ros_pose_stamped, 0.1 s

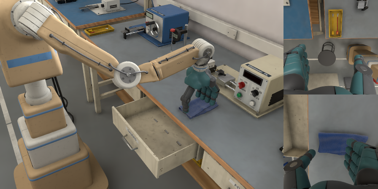R 605 -485 206, 3 -1 -100, 99 13 3, 104, tips 0 -67 181, 43 62 184, 14 62 184, -14 62 184, -43 62 184. L 474 700 461, 3 0 -100, 0 -100 0, 156, tips 0 97 180, 43 -93 183, 14 -93 183, -14 -93 183, -43 -93 183. Camera -115 -1193 942, 42 70 -58, 86 -52 0
right_pose: {position: {x: 0.6048, y: -0.4845, z: 0.2064}, orientation: {x: 0.658, y: 0.753, z: 0.007, w: 0.014}}
right_gripper: {position: 0.1035}
right_thumb: {thumb_x: 0.0000, thumb_y: -0.0669, thumb_z: 0.1809}
right_index: {index_x: 0.0427, index_y: 0.0624, index_z: 0.1840}
right_middle: {middle_x: 0.0142, middle_y: 0.0624, middle_z: 0.1840}
right_ring: {ring_x: -0.0142, ring_y: 0.0624, ring_z: 0.1840}
right_little: {little_x: -0.0427, little_y: 0.0624, little_z: 0.1840}
left_pose: {position: {x: 0.4735, y: 0.6999, z: 0.4607}, orientation: {x: -1.000, y: 0.001, z: -0.015, w: 0.000}}
left_gripper: {position: 0.1564}
left_thumb: {thumb_x: 0.0000, thumb_y: 0.0966, thumb_z: 0.1802}
left_index: {index_x: 0.0427, index_y: -0.0934, index_z: 0.1834}
left_middle: {middle_x: 0.0142, middle_y: -0.0934, middle_z: 0.1834}
left_ring: {ring_x: -0.0142, ring_y: -0.0934, ring_z: 0.1834}
left_little: {little_x: -0.0427, little_y: -0.0934, little_z: 0.1834}

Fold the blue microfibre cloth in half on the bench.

right_pose: {position: {x: 0.5917, y: -0.4749, z: 0.2052}, orientation: {x: 0.677, y: 0.735, z: 0.016, w: 0.021}}
right_gripper: {position: 0.0844}
right_thumb: {thumb_x: 0.0000, thumb_y: -0.0559, thumb_z: 0.1809}
right_index: {index_x: 0.0427, index_y: 0.0514, index_z: 0.1840}
right_middle: {middle_x: 0.0142, middle_y: 0.0514, middle_z: 0.1840}
right_ring: {ring_x: -0.0142, ring_y: 0.0514, ring_z: 0.1840}
right_little: {little_x: -0.0427, little_y: 0.0514, little_z: 0.1840}
left_pose: {position: {x: 0.4735, y: 0.6999, z: 0.4606}, orientation: {x: -1.000, y: 0.001, z: -0.015, w: 0.001}}
